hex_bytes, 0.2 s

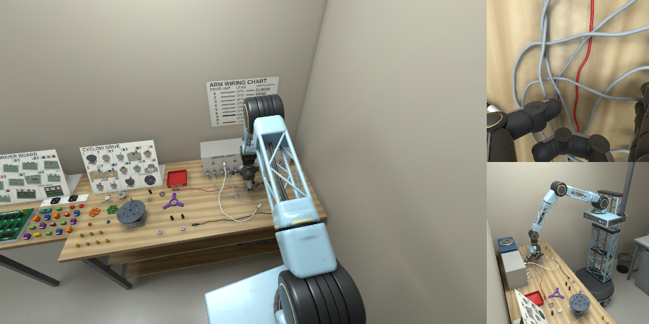R 26 1027 809, 0 100 0, -17 0 99, 108, tips 0 -21 158, 30 111 168, 0 111 168, -30 -25 119. Base. Camera 1074, 0 71 70, 100 0 0

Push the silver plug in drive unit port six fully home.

8088527BF8008008004A0800800800800800800800800800800800800800800800
